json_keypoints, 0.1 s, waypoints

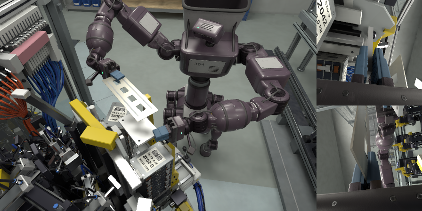R 569 -396 1220, 57 82 -1, 0 -1 -100, 2. L 784 -205 1139, 49 -87 0, 1 0 100, 10. Camera 1208 -138 1747, -68 -10 -72, -14 99 0
{"right": {"points": [500.6, -494.5, 1220.8, 569.5, -396.1, 1230.8, 569.5, -396.3, 1209.3]}, "left": {"points": [724.2, -100.4, 1139.6, 783.7, -204.6, 1154.0, 783.5, -204.6, 1124.2]}}

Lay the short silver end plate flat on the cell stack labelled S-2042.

{"right": {"points": [485.9, -524.0, 1193.4, 554.6, -425.6, 1203.2, 554.7, -425.7, 1183.2]}, "left": {"points": [779.4, -55.8, 1128.8, 839.3, -159.8, 1139.6, 839.2, -160.0, 1119.6]}}
